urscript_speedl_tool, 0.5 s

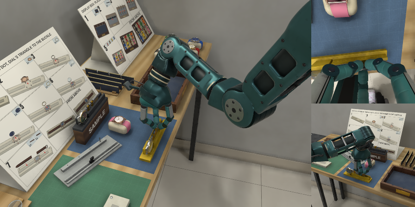R 5 619 671, 4 100 -1, 83 -3 56, 6, tips 0 -9 152, 11 6 152, -11 6 152. Base. Camera 665, 0 63 78, 100 0 0

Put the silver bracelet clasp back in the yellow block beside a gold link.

speedl(in_tool([0.000, 0.000, 0.001, 0.00, 0.00, 0.00]), a=5)
rq_move(241)
set_thumb([0.000, -0.006, 0.002])
set_index([0.008, 0.000, 0.001])
set_middle([-0.013, 0.010, 0.006])
set_base([0.000, 0.000, 0.000])
